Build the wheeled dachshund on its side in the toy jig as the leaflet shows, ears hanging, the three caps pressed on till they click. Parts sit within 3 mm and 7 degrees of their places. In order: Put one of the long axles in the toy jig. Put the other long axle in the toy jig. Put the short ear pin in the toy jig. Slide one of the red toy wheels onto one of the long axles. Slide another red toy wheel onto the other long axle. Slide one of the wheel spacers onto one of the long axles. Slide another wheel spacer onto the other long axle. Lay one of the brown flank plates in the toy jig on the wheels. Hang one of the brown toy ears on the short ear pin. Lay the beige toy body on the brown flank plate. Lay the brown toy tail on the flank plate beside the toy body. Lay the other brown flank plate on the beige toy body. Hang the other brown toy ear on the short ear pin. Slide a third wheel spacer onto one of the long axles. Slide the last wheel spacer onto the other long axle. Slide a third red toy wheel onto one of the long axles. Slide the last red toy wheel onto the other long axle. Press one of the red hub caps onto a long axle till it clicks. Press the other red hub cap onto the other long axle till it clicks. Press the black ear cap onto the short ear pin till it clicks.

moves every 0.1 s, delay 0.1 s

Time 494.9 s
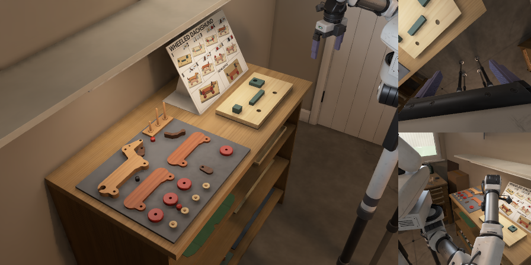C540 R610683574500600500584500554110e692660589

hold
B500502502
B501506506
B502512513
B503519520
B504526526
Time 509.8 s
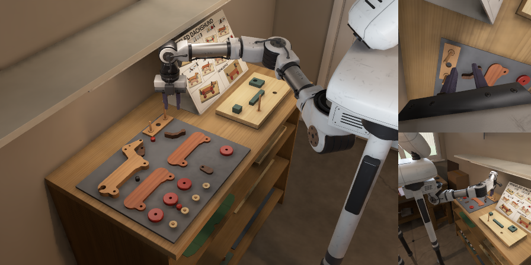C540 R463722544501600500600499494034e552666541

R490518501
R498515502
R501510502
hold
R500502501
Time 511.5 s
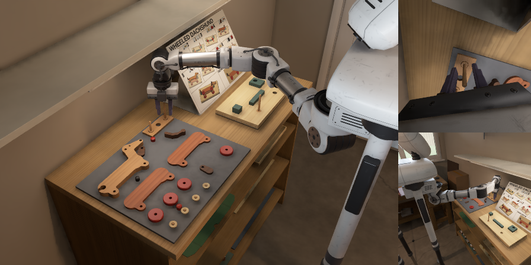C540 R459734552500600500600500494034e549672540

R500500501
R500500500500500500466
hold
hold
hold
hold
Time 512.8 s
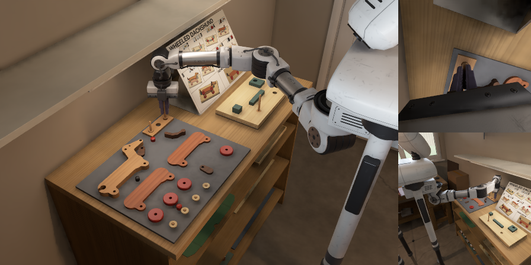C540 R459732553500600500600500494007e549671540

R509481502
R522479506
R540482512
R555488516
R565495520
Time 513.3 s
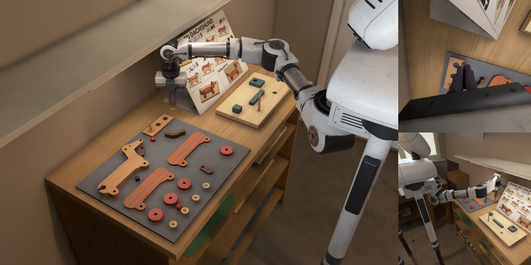C540 R470723555500600501600500494007e557667543

R568498520
R567499520
R566498519
R567498520
R567499521
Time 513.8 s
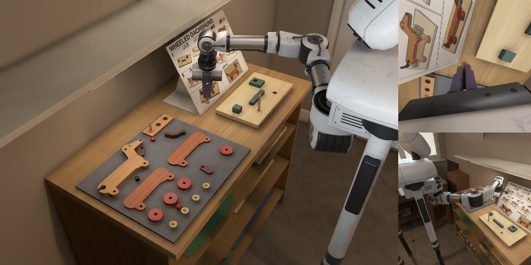C540 R504722565499600501600501494007e589664547

R566500524
R566501525
R566499526
R566497525
R566497527
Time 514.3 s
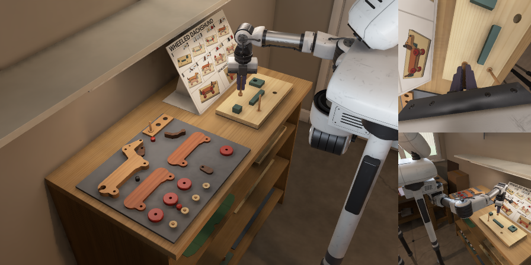C540 R541721578500600500600500494007e622665539

R564499529
R560501529
R554504525
R542509519
R529513513
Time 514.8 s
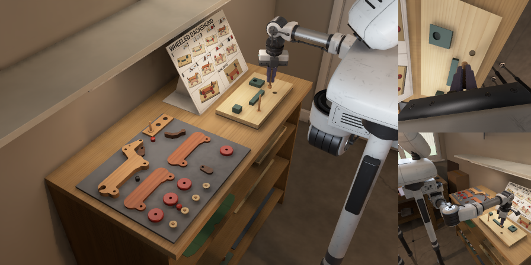C540 R569722591499600500600500494007e637667531

R514515507
R504514502
R499510499
R498506499
hold
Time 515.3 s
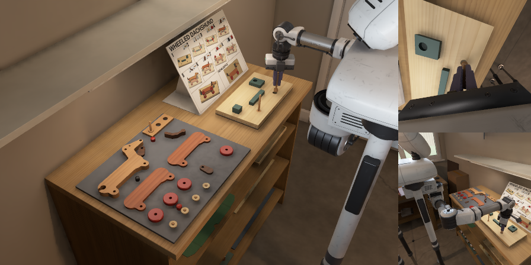C540 R573728592500600500600500494007e639670530

hold
R500500500
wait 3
R499501501
R499502501
R499504500
R499505500
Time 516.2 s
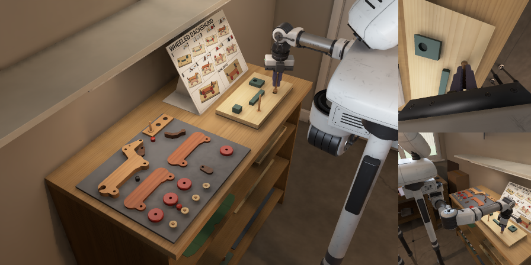C540 R572729592500600500600500494007e638670530

R499505499
R499505500
R499505500
R499506500
R500505500
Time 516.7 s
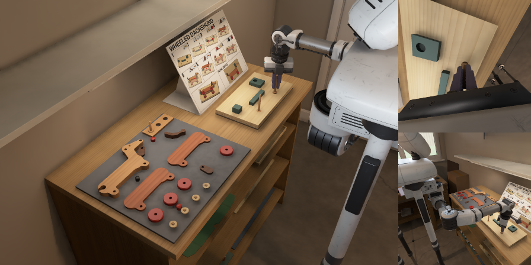C540 R572732592500600500600500494007e638671531

R500504500
hold
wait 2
R500500500500500500517
hold
hold
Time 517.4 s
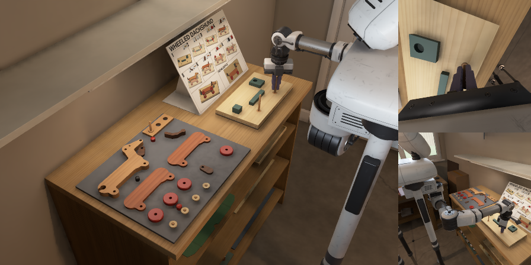C540 R572733592500600500600500494008e638672531

hold
hold
hold
R500497500
R500491500
R500480500
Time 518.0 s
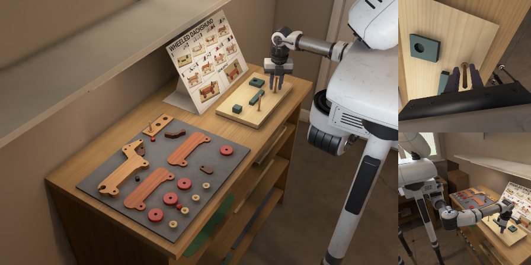C540 R572731592500600500600500494024e638671531

R499467499
R496463497
R492467496
R483481493
R473495488
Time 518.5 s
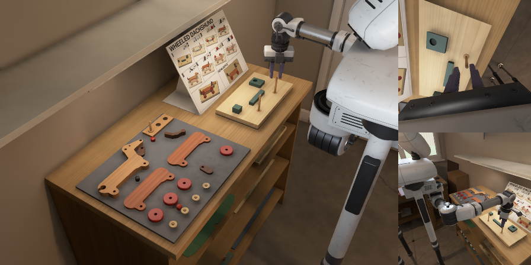C540 R569716591500600500600500494024e636664531

R461504481500500500510
R451504476
R443503473
R439503472
R437502470
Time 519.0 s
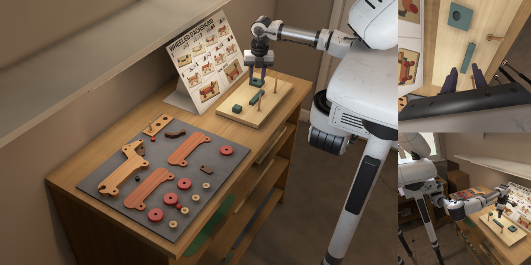C540 R544718579500600500600500494034e624663538

R437500468
R437500468
R438502470
R438502471
R438500470
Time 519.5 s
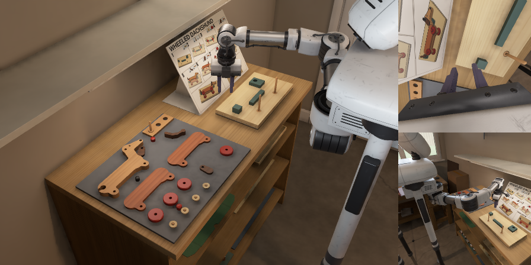C540 R512719564500600500600500494034e600661545

R439497470
R440496471
R440497472
R440500473
R439501472
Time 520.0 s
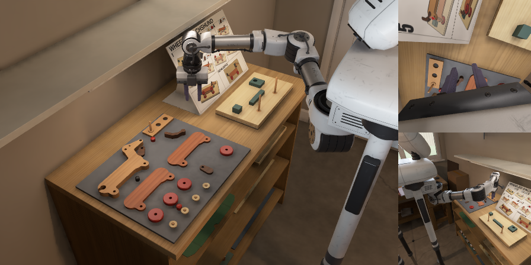C540 R484717551501600500600499494034e577661546

R439501471
R441500471
R445501473
R455505478
R466510484
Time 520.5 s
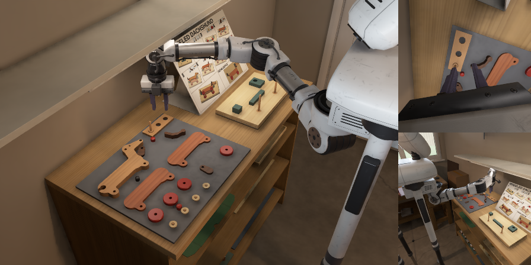C540 R454718537501600500600499494034e547662538

R479513490
R490515495
R497514499
R500511501
hold
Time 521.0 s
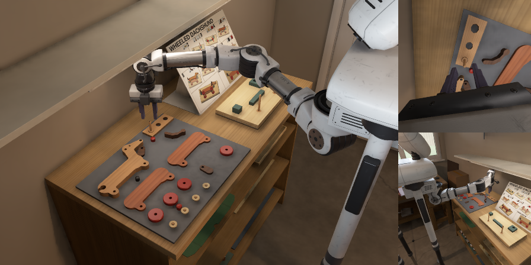C540 R447724534500600500600500494034e537666533

R501502500
hold
R500500500
hold
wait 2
R501504500
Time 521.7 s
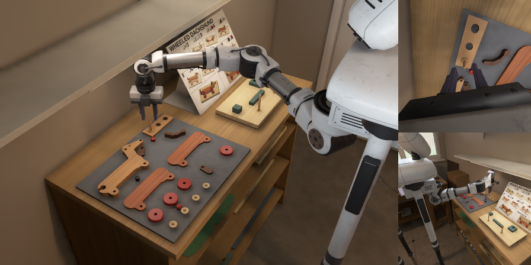C540 R447725534500600500600500494034e537667534

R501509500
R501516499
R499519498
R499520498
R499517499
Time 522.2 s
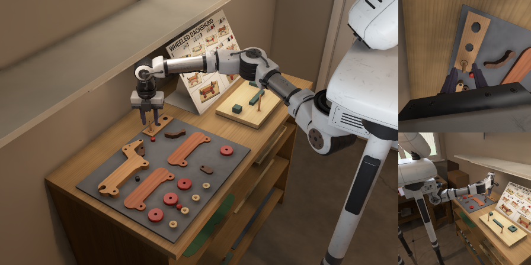C540 R447732533500600500600500494034e537670534

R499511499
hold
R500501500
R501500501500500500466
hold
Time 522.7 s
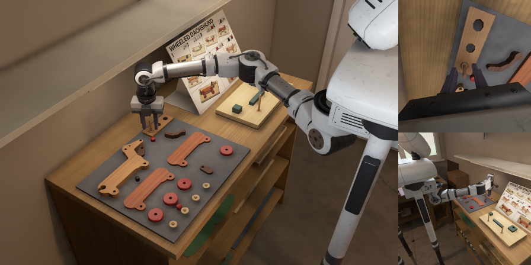C540 R447736533500600500600500494034e537672534

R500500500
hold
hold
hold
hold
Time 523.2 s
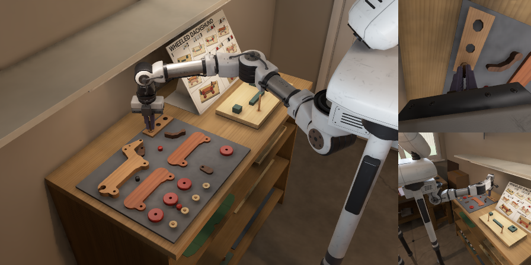C540 R447736533500600500600500494007e537672534

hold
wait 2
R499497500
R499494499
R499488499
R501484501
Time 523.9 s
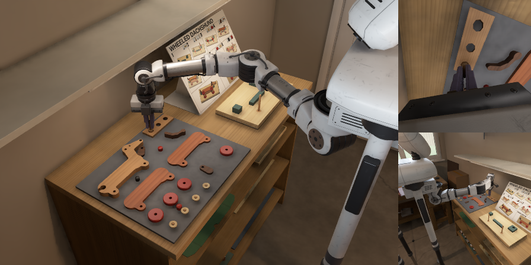C540 R447733533500600501600500494007e537671534

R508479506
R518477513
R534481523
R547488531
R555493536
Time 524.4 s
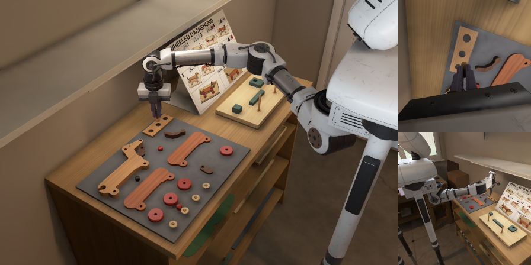C540 R459724541500600501600500494007e549665540

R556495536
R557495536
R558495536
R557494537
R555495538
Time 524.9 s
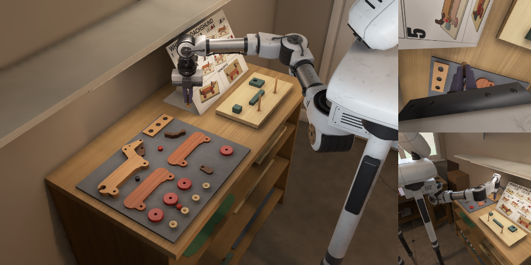C540 R485722557500600500600500494007e572663546

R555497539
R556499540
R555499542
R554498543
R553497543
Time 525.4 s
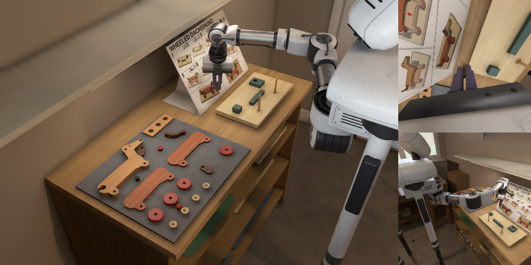C540 R513720577500600500600500494007e596663546

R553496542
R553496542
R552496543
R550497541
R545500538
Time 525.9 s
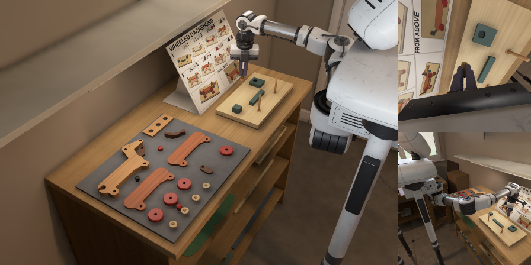C540 R540718598500600500600500494007e611664543

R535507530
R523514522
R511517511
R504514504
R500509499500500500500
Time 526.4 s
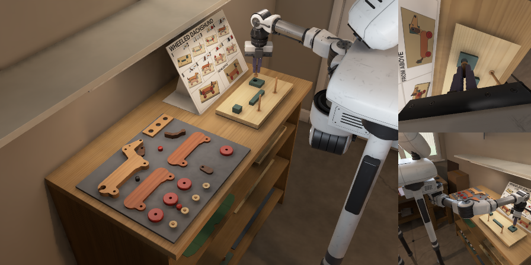C540 R554724610500600500600500494007e614668543

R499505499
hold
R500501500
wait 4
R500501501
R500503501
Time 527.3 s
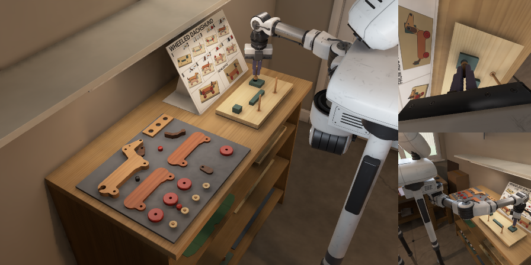C540 R553725609500600500600500494007e614669543

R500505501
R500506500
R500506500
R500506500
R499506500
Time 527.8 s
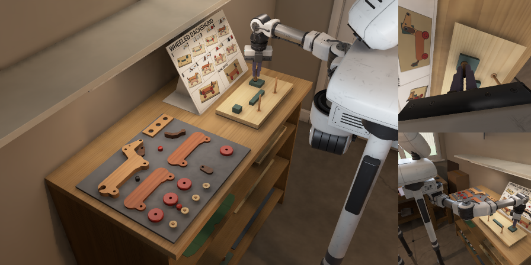C540 R553728610500600500600500494007e614670543

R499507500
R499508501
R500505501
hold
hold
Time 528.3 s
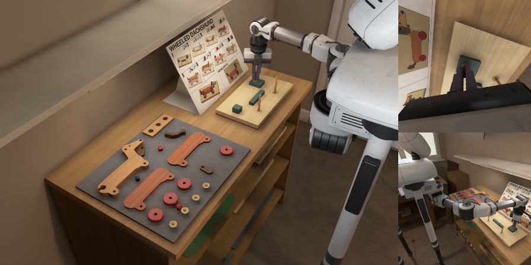C540 R553730610500600500600500494007e614671543

R500502500500500500517
hold
hold
hold
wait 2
R500496501
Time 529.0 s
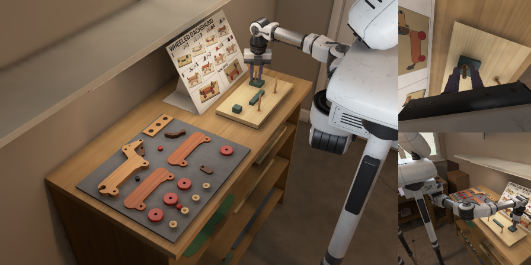C540 R553731610500600500600500494024e614672543

R500490501
R500480500
R500468498
R498464490
R492470478500501500500
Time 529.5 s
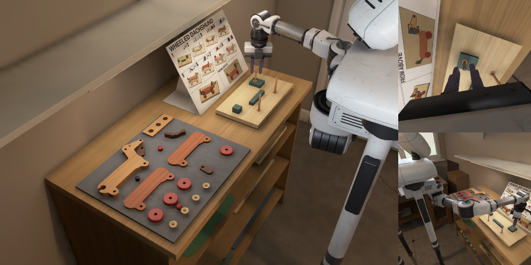C540 R553720609500600500600500494024e614666542

R486483462500502500500
R480497447500503500500
R477505436500504500538
R476507432499506500500
R477506432499506500500
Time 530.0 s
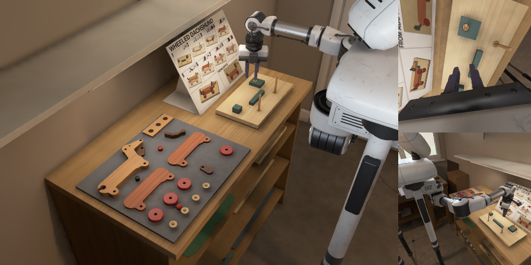C540 R543717582500600501599500488024e622661538

R475506432499506500500
R475507432499506500500
R476508432499506500500
R478509432499506500500
R479509433499506501500
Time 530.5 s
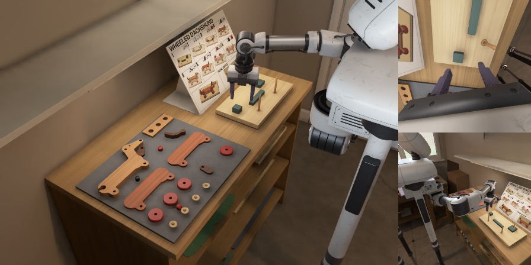C540 R532720552501600501598500479062e621659538

R478508434499506501500
R477506435499506500500
R477506436499505500500
R478507439
R482511448500502500500
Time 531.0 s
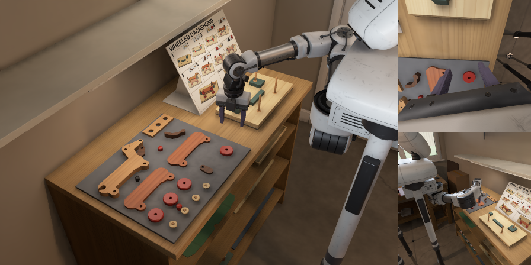C540 R520724516500600500595500469062e606654542

R487516461
R492519477
R497519490499500501500
R500515498
R501510500
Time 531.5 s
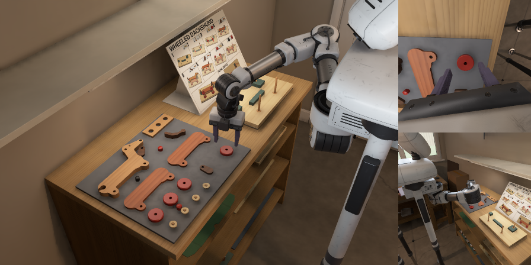C540 R516732505500600500595500468062e596656544

R500505500
hold
hold
hold
R501503500
R501507500
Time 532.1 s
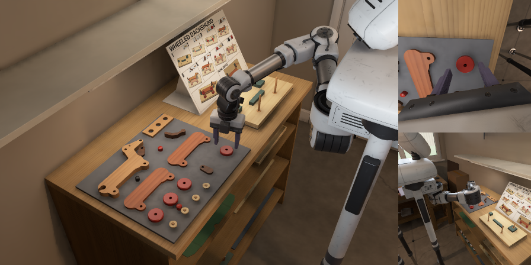C540 R516734505500600500595500468062e596657544

R501511500
R501513500
R500512499
R500511499
R499508499
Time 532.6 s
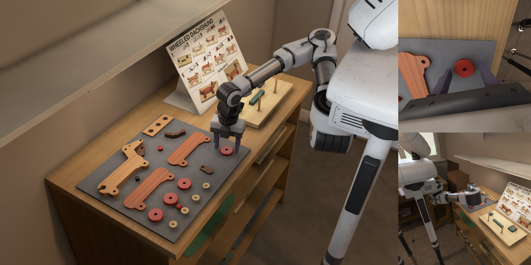C540 R516739505500600500595500468062e595659545

R499505500
R499502500
hold
hold
R500500500500500500475
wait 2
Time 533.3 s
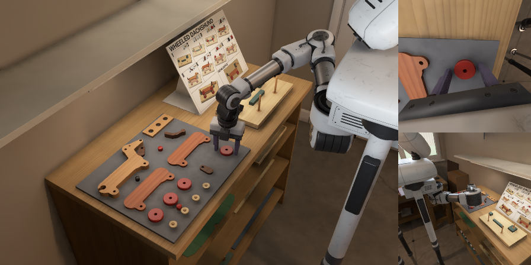C540 R516741505500600500595500468062e594660546

hold
hold
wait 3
R500497500
R500494500
R500489499
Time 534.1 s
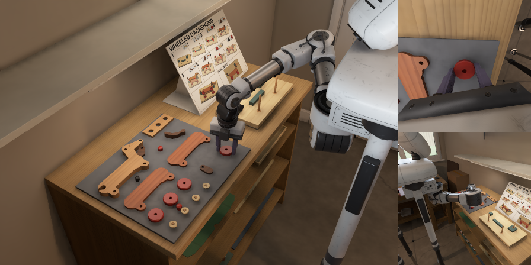C540 R516741505500600500595500468045e594660546

R501485500
R505478506
R511473515
R519473529
R526477541
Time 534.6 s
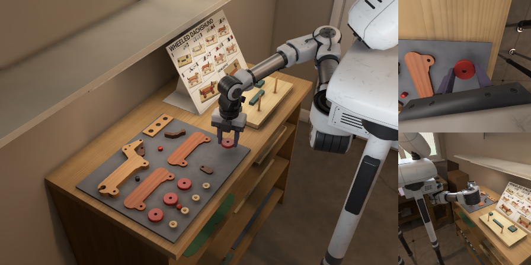C540 R519730509500600500595500468045e604655543

R530479549
R531480551
R531480552
R531480551
R531480550
